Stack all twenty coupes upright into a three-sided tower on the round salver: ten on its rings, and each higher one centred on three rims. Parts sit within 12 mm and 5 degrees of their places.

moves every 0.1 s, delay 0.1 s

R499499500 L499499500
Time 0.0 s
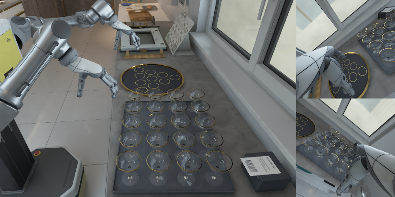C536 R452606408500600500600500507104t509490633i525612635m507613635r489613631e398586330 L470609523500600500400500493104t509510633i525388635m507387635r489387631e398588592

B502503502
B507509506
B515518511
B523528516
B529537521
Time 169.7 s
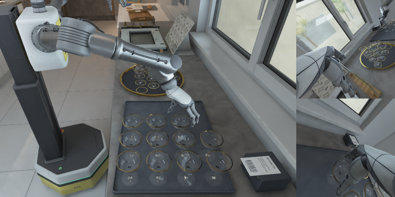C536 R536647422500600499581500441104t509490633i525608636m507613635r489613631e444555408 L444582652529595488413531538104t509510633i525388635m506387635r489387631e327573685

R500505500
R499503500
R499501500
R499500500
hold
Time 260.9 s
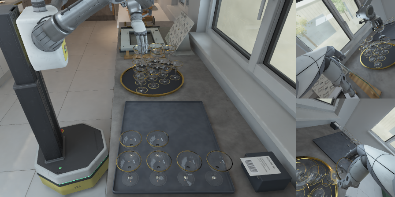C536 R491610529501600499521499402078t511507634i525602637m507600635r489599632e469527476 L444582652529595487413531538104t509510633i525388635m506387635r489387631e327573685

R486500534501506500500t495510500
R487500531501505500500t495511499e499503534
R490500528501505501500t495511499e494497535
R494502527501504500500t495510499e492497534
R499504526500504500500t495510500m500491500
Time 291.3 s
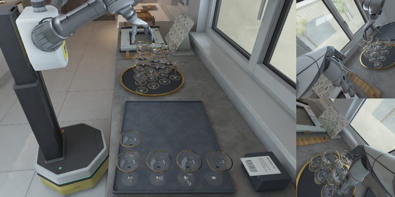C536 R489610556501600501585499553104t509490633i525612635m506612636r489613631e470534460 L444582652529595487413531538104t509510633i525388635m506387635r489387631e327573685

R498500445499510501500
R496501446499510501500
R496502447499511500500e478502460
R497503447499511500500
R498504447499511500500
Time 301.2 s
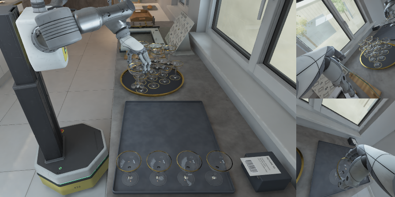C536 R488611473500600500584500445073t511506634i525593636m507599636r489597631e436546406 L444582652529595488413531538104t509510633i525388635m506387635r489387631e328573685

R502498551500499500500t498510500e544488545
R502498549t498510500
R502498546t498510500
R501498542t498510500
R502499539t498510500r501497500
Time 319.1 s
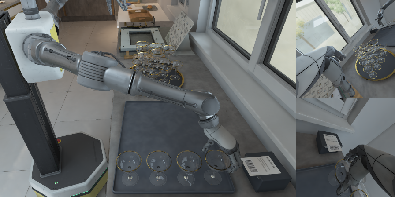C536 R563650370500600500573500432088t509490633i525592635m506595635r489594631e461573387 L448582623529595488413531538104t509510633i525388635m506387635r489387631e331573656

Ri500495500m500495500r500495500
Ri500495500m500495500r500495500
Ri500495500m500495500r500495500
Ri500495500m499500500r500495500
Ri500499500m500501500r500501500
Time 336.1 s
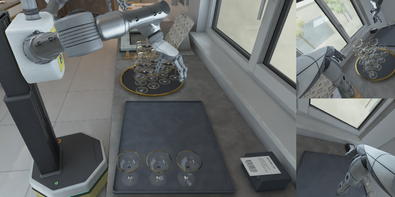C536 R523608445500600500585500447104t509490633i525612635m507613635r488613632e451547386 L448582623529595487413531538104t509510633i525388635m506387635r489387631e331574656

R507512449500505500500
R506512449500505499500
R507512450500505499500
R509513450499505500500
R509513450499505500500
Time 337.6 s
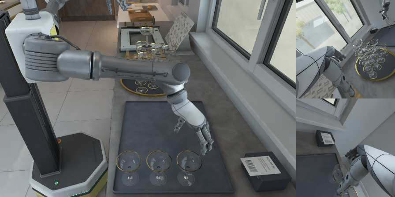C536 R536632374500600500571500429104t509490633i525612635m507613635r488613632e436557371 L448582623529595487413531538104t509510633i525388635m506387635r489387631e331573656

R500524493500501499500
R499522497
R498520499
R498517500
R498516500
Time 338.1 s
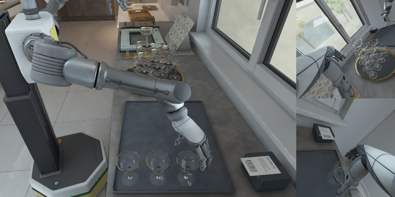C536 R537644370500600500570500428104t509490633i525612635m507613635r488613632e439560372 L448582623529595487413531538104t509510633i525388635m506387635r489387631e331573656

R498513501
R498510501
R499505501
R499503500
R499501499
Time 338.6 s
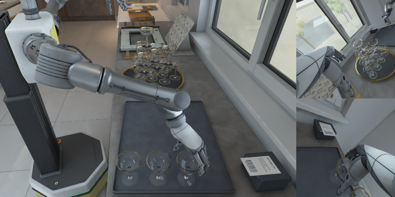C536 R536651370500600500570500428104t509490633i525612635m507613635r488613632e441562373 L448582623529595487413531538104t509510633i525388635m506387635r489387631e331573656

hold
hold
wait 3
R498498502
R498498503
hold
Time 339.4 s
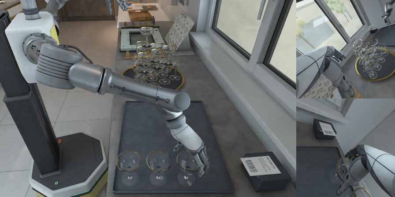C536 R536651370500600500570500428104t509490633i525612635m507613635r488613632e441562373 L448582623529595488413531538104t509510633i525388635m506387635r489387631e331573656

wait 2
Rt501505501i500495501m500497500r500497500
R499499500t501507501i500493501m500495500r500495500
Ri500494500m500495500
Rt501504500i500496500m500495500r500496500
Rt501503500i500496500m500495500r500496500
Rt501503500i500496500m500495500r500496500
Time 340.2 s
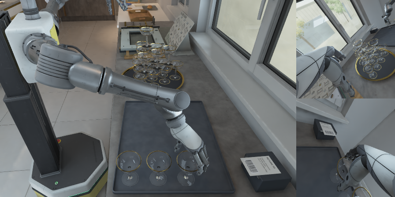C536 R536651370500600500570500428091t510498634i525604636m506607635r488608632e441562373 L448582623529595488413531538104t509510633i525388635m506387635r489387631e331573656

Rt501504500i500496500m500495500r500496500
Ri500496500m500495500r500495500
Rt501503500i500496500m500495500r500495500
Rt501503500i500496500m500495500r500495500
Rt500499500i500496500m500501500r500495500
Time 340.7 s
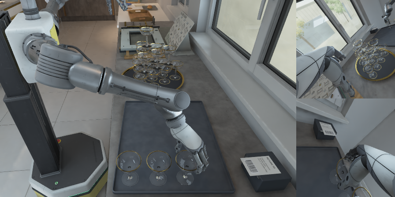C536 R536651370500600500570500428079t511503634i525597636m506600635r489600631e441562373 L448582623529595488413531538104t509510633i525388635m506387635r489387631e331573656

Ri500496500m500501500r500495500
Ri500496500r500501500
Ri500496500r500501500
Rt500504500i500499500m500499500r500499500
Rt500509501i500497500m500498500r500499500
Rt500513501i499495500m500496500r500498500
Rt500511501i499494500
Rt500511500i499493500
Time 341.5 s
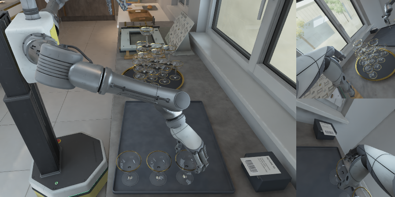C536 R536651370500600500570500428076t511504634i525593635m506599635r488597631e441562373 L448582623529595488413531538104t509510633i525388635m506387635r489387631e331573656

Rt500510500m500497500
Rt500510500
R499498500t500510500
R499496500t500510500
R500492500t499510500
R500487500t499510500
R500482500t499510501
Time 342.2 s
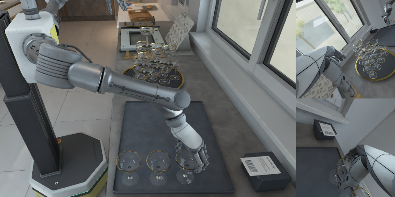C536 R536650370500600500569500428075t511504634i525593636m506598635r488597631e441562373 L448582623529595488413531538104t509510633i525388635m506387635r489387631e331573656

R500477500t499510501e497492501
R500472500t499510500
R500466501t499510500
R499463502t499510500
R498459504t499510500
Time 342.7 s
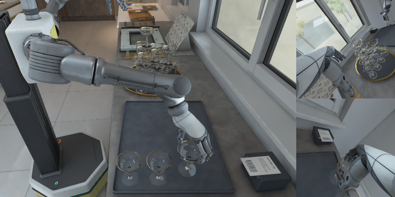C536 R537636370500600501570500428075t511504634i525593636m506598635r488597631e437558372 L448582623529595488413531538104t509510633i525388635m506387635r489387631e331573656

R497457509500498500500t499510500
R497455515500497500500t499510500
R498457524500496501500t499510500
R499461533500495501500t499510500
R498468541500493500500t498510500
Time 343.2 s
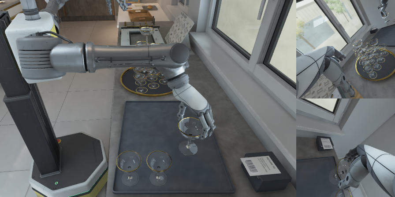C536 R536615378500600501573500431075t511504634i525593636m506598635r488597631e433555371 L448582623529595488413531538104t509510633i525388635m506387635r489387631e331573656

R496475546499492500500t498510500
R496481549500491500500t498510500r501497500
R497484551500491501500t498510500
R498486550500491501500t498510500e515492512
R498487549500491500500t498510501
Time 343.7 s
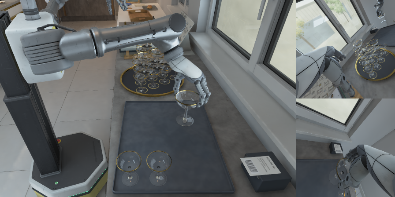C536 R535604402500600500582500443075t511504634i525593636m506598635r489597631e436552373 L448582623529595488413531538104t509510633i525388635m506387635r489387631e331573656

R498488549501491500500t498510501
R497488549501491500500t498510500
R497488549500491501500t498511500r500498500
R497488549500491500500t498511500
R497488549500490500500t498510500
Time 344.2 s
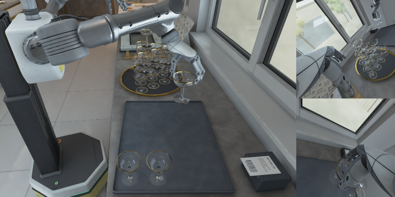C536 R535598428500600500590500457075t511504634i525593636m506598635r489597631e444548380 L448582623529595488413531538104t509510633i525388635m506387635r489387631e331573656

R497488549501491500500t498510500
R497488550501491500500t498510500e521490523
R498489550500491500500t498510500
R498489549500491500500t498510500
R497490549500491500500t497510500
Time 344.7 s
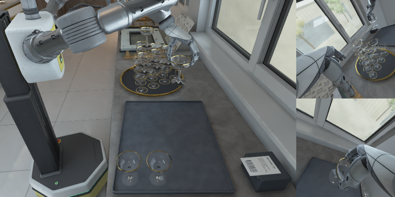C536 R534593454500600499596500472075t511504634i525593636m506598635r488597631e454544390 L448582623529595488413531538104t509510633i525388635m506387635r489387631e331573656

R497488549501491500500t497510500
R497488549501491500500t497510500
R498488548500491500500t497510500e517492531
R498489547500491500500t497510500
R498489547501491500500t497510500
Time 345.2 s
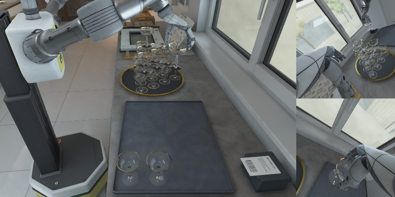C536 R533587480499600499599500488075t511504634i525593636m506598635r488597631e464541405 L448582623529595488413531538104t509510633i525388635m506387635r489387631e331573656

R497493547501490499500t497510500
R496496548500490499500t497510500
R496497550500491500500t497510500
R496497552501491500500t497510500
R495497551501491500500t497510500e511498538
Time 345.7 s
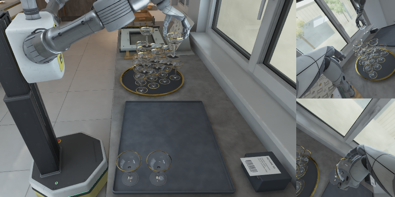C536 R532585506499600499600501505075t511504634i525593636m506598635r488597631e472539422 L448582623529595488413531538104t509510633i525388635m506387635r489387631e331573656

R495497548501491499500t497510500r501498500
R495496546501491499500t497510500
R495497544501492499500t496510500
R496497541500492500500t496510500
R496497539500493500500t496510500
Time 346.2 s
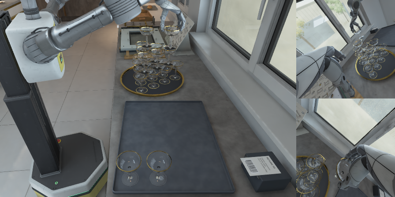C536 R530584532499600500598501521075t511504634i525593636m506598635r489597631e477538441 L448582623529595487413531538104t509510633i525388635m506387635r489387631e331573656

R496498536501493499500t496510500
R495500533501493499500t496510500
R493502528501494499500t496510500
R491503525501495500500t496510500
R490505523501495500500t496510500
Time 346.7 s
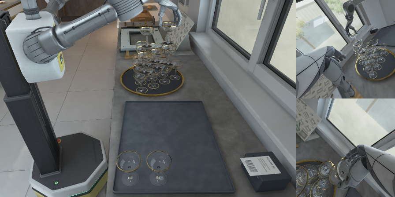C536 R528584550500600499595501532075t511504634i525593636m506598635r489597631e478540457 L448582624529595487413531538104t509510633i525388635m506387635r489387631e331573656

R490507520500496500500t496510500
R489509515500497499500t496510500
R488509510501497499500t496510500i500493500
R489508506501497500500t496510500
R491506504t496510500
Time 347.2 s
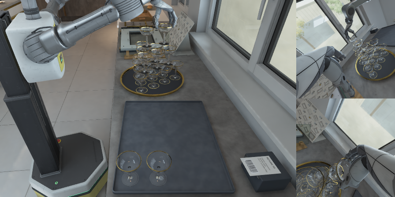C536 R523589559500600500592500539075t511504634i525593636m506598635r489597631e478542463 L448582624529595487413531538104t509510633i525388635m506387635r489387631e331573656

R492505503500499500500t496510500i499494500
R494503502500499500500t496510500
R495502501t496510500
R497501500500499500500t496510500
Rt496510500
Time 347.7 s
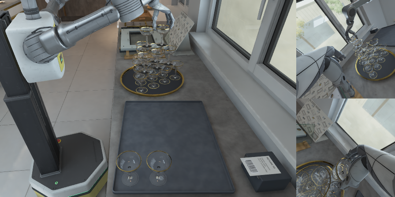C536 R520591561500600500591500540075t511504634i525593636m506598635r489597631e479543464 L448582624529595487413531538104t509510633i525388635m506387635r489387631e331573656

Rt496510500m501497500
Rt496510500
Rt496510500
Rt496510500
Rt496510500
R499499497t496510500
Rt496510500
R499499497t496510500
Rt496510500
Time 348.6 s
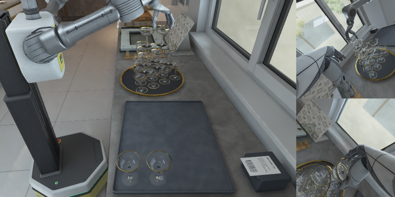C536 R520592561500600500591500541075t511504634i525593636m507598636r489597631e479543464 L448582623529595487413531538104t509510633i525388635m506387635r489387631e331573656

Rt496510500
Rt496510500
R499500499t496510500
R498502499t496510500
R497503499501500499500t496510500m499497500
R497504498t496510500
R497504498t496510500
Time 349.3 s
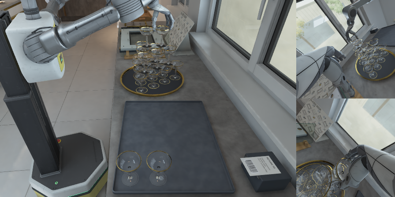C536 R519593561500600500591500541075t511504634i525593636m507598636r489597631e479543464 L448582624529595487413531538104t509510633i525388635m506387635r489387631e331573656

R498505499t496510500
R499505500t496510500
R499504500t496510500
R499502499t496510500
R499501498500500499500t496510500
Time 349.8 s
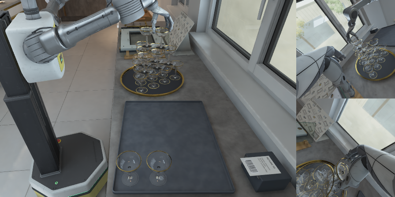C536 R519596561500600500591499541075t511504634i525593636m506598636r489597631e479544464 L448582624529595487413531538104t509510633i525388635m506387635r489387631e331573656

R499500497t496510500
R499500497t496510500
Rt496510500m501497500
R499500498t496510500
R499500499t496510500
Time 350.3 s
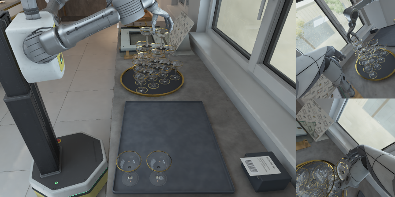C536 R519597561501600500591499541075t511504634i525593636m507598636r489597631e480545463 L448582623529595487413531538104t509510633i525388635m506387635r489387631e331573656

R499501498t496510500
R499501498t496510500
R499498498t496510500
Rt497512500i499492500m500496500
Rt497512500
R499499499t497512500
Rt497512500
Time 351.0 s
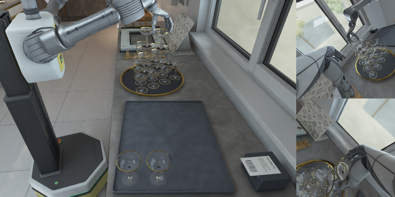C536 R519597561501600500591499541074t511504634i525592636m507597636r489597631e480545463 L448582623529595487413531538104t509510633i525388635m506387635r489387631e331573656

Rt497512500
Rt498508500i499495500m500498500
Rt499502500i500499500m500499500r500499500
R499499498t500499500i500501500m500501500r500501500
hold
Ri500501500m500501500r500502500
Rt500499500i500501500m500501500
Rt499497500i500504500m500504500r500504500
Rt499493500i499511500m500507500r500507500
Rt499491500m499510500r500510500
Rt499491499i499509500m499510500r500510500
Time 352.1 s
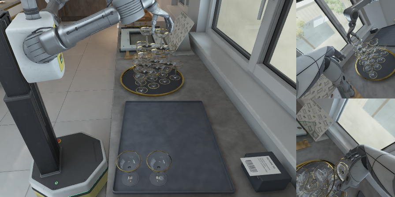C536 R519597561501600500591499541091t510497634i525602636m507605636r489604632e480545463 L448582623529595487413531538104t509510633i525388635m506387635r489387631e331573656

Rr500507500
Ri500505500
Ri500504499
hold
hold
